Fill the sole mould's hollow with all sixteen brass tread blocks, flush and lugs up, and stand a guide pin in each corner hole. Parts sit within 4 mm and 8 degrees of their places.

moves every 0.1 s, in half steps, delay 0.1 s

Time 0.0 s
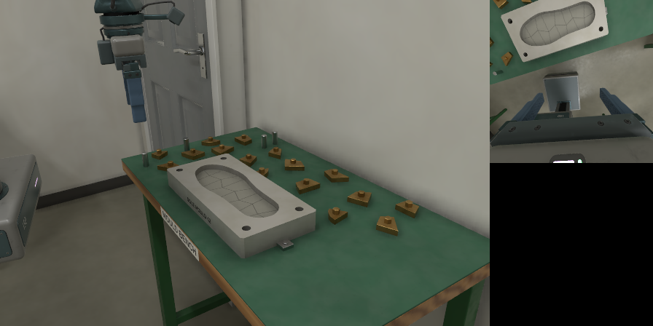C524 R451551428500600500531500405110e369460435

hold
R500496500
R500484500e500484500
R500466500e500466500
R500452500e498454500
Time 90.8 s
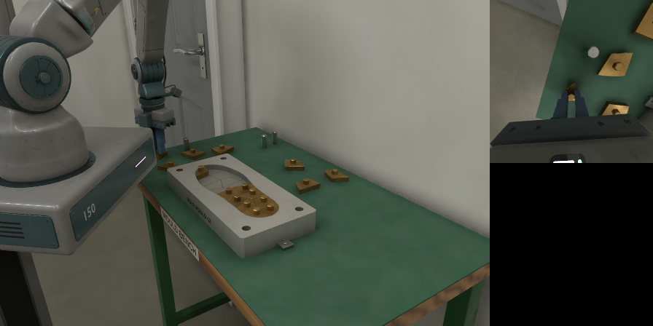C524 R437610525500600500583500444012e454476483

R505470494500502500500
R518440479500506500500
R538420459500512500500
R560422435500518500500
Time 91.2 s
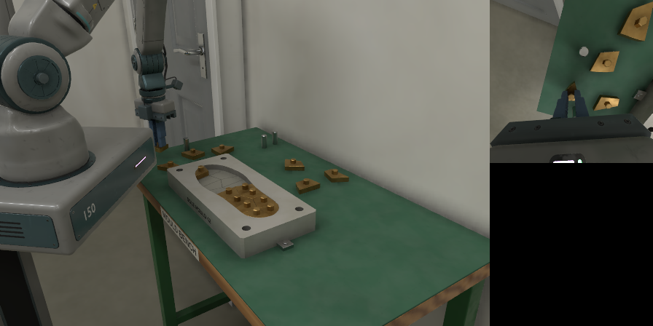C524 R439602523500600500581500441012e455472478

R578442414500522500500
R587468405498526500500e530460410
R589486403498528500500e531472418
R589496403500528500500e526480426
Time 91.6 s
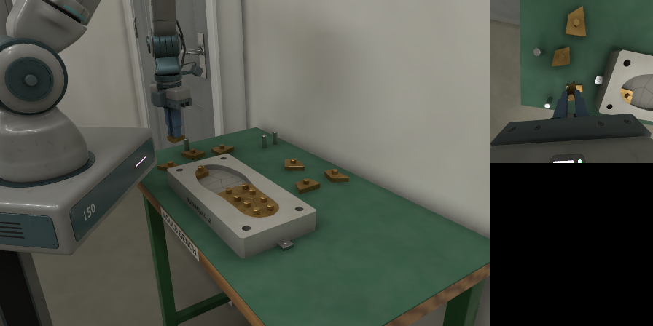C524 R455591505500600500570500429012e459460459

R588498405500526500500e522484430
R582500413500524500500
R573502422500522500500
R553510442500516500500
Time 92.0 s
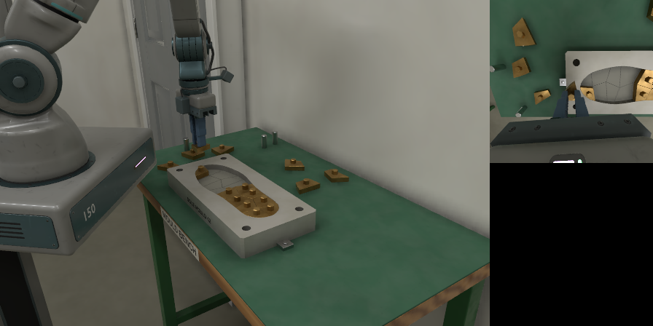C524 R472591486500600500556500417012e464456445

R534520461498510500500
R515528483
R506530497
R500522500
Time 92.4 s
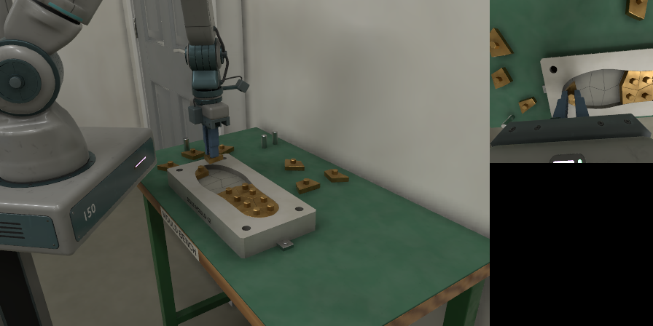C524 R478596479500600500551500414012e468458441

R500512500
R500504498
hold
hold
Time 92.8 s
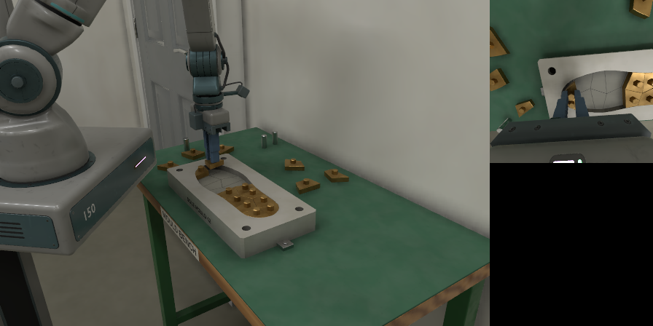C524 R478598479500600499551499414012e469460444

hold
R500502500
R500504500
R500506500
R500508500
R498510502
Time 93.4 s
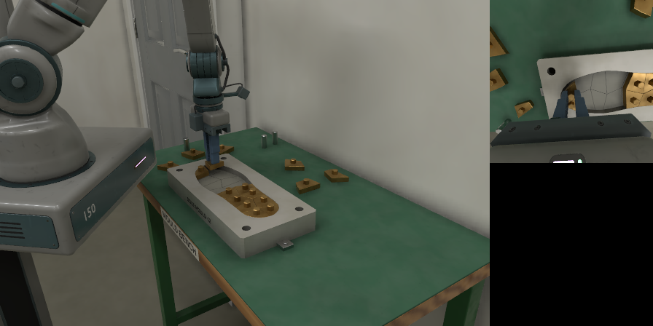C524 R478599479500600499551499414012e470460444

R498510504
R495510506
R495508506
R495506506
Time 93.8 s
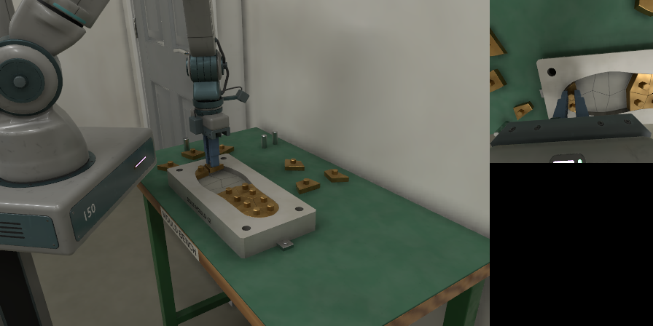C524 R478601480500600499551500414012e470462447

R498506504
hold
hold
R500500500
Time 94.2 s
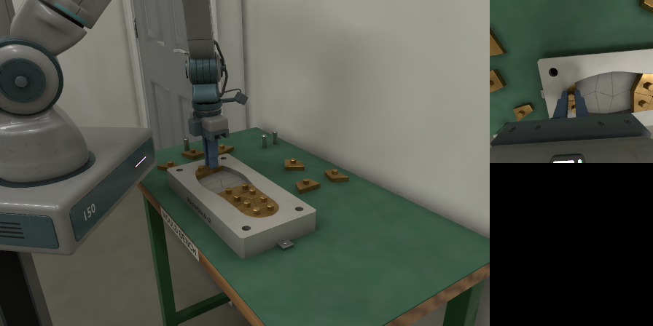C524 R477602481500600499551499414012e470462448

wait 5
R500500500500502500510
R500500500500502500509
hold
hold
hold
hold
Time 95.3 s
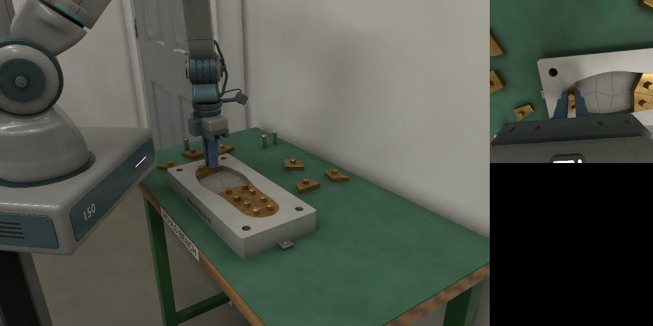C524 R477602481500600499550499413012e470462448

hold
hold
R500494500
R500480500
R498468504500502500500
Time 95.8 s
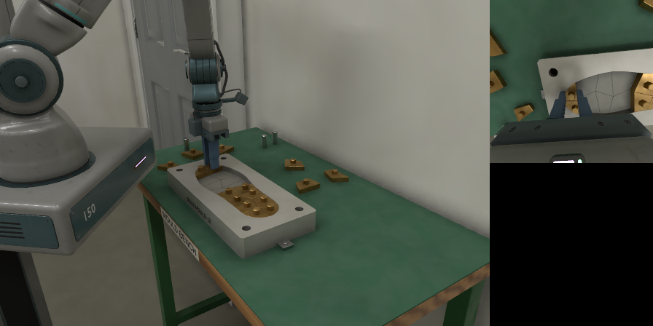C524 R477602481500600499550499413021e470462448

R495466512500508500500
R485474537502524500509
R472486572500548500500
R459496603500568500500
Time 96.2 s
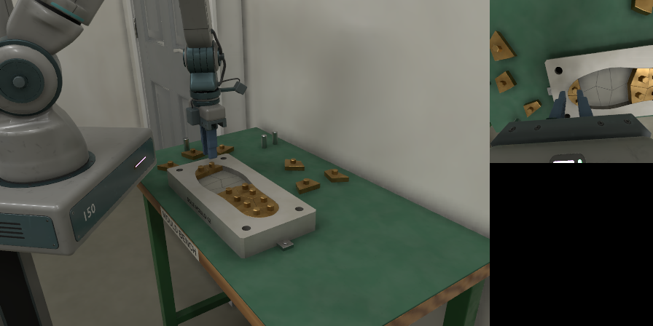C524 R476596484500600500543500410029e467459446

R451500622500580500500
R451500622500582500500
R452500616500578500500
R459508597502566498500
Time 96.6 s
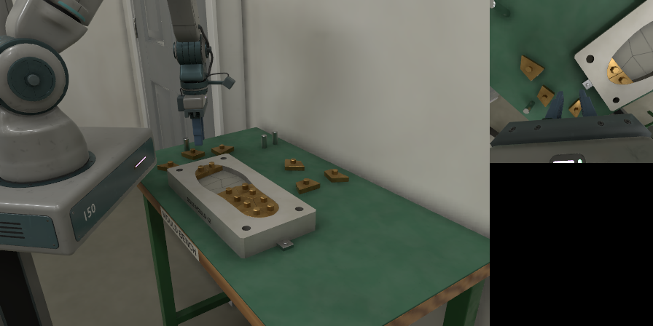C524 R467595507500600500492500400030e458461463

R472520570502548498500e475528554
R484532541502528500500
R496538518500512500500
R499534506500504500500
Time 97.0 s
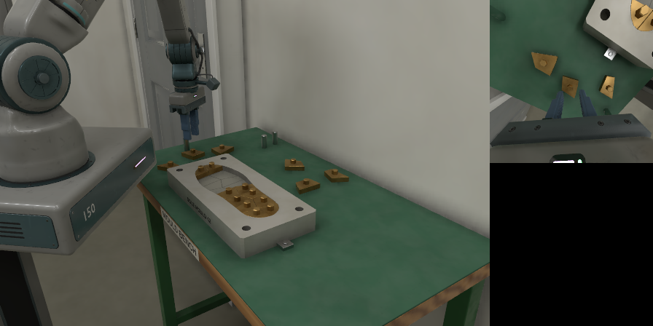C524 R461599523501600500457500410030e453467475

R500520500
R500510498
hold
hold
